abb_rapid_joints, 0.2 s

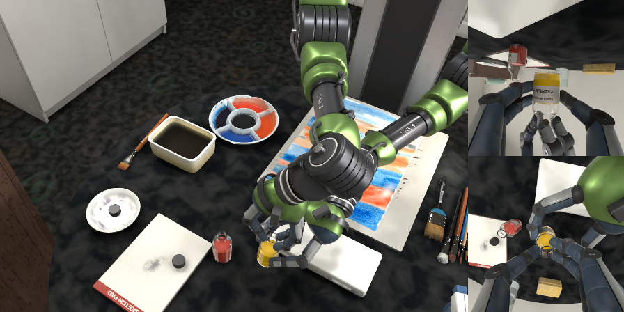R joints -29 41 56 -43 -102 -84, 656 5 141, 5 -4 -100, -28 96 -5, 13, tips 0 -16 144, 12 14 147, -12 14 146. L joints -23 3 82 -68 -30 -30, 655 4 97, 76 -55 -34, 59 81 0, 32, tips 0 25 145, 12 -25 146, -12 -23 145. Torso joints 623. Camera 1043 170 835, -56 -36 -75, -54 84 0
T_ROB_R: MoveAbsJ [-29.1,41.2,55.7,-43.4,-101.9,-83.6], vmax, fine, tool0;
T_ROB_R: g_MoveTo 13.0;
T_ROB_R: Set_thumb [0.0,-16.2,144.4];
T_ROB_R: Set_index [11.5,14.0,146.9];
T_ROB_R: Set_middle [-11.5,13.8,146.4];
T_ROB_L: MoveAbsJ [-22.7,2.5,82.4,-68.1,-29.8,-29.8], vmax, fine, tool0;
T_ROB_L: g_MoveTo 32.2;
T_ROB_L: Set_thumb [0.0,25.4,144.8];
T_ROB_L: Set_index [11.5,-24.5,145.9];
T_ROB_L: Set_middle [-11.5,-23.2,145.3];
Set_torso [623.3];

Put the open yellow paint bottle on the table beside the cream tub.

T_ROB_R: MoveAbsJ [-29.1,41.1,55.8,-43.5,-102.0,-83.6], vmax, fine, tool0;
T_ROB_R: g_MoveTo 0.2;
T_ROB_R: Set_thumb [0.0,-7.6,140.5];
T_ROB_R: Set_index [11.5,4.1,143.6];
T_ROB_R: Set_middle [-11.5,6.8,144.1];
T_ROB_L: MoveAbsJ [-22.7,2.5,82.5,-68.1,-29.8,-30.0], vmax, fine, tool0;
T_ROB_L: g_MoveTo 35.1;
T_ROB_L: Set_thumb [0.0,28.4,144.8];
T_ROB_L: Set_index [11.5,-26.5,145.9];
T_ROB_L: Set_middle [-11.5,-25.2,145.3];
